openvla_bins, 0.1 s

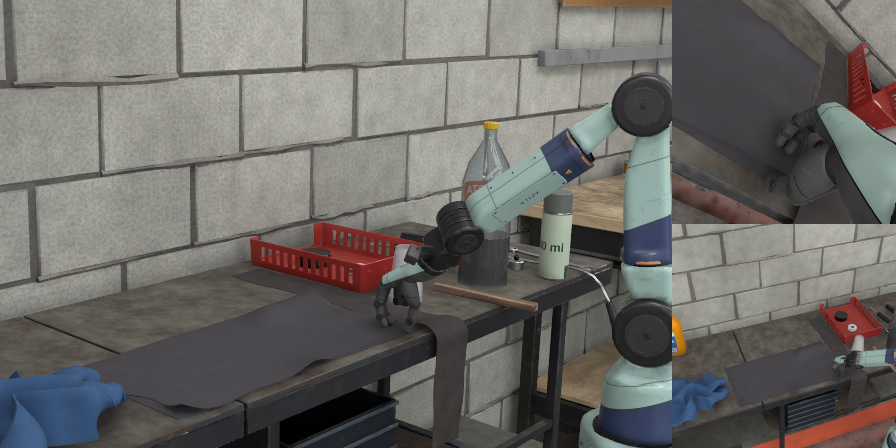R 116 188 1951, -5 97 24, -75 -19 63, 32, tips 15 24 125, 24 71 125, 6 70 125, -10 40 66, -21 39 60. Camera 1524, 2 -98 -22

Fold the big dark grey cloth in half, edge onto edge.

128 128 128 128 128 128 61 128 128 128 128 128 128 128 128 128 128 128 128 128 128 128
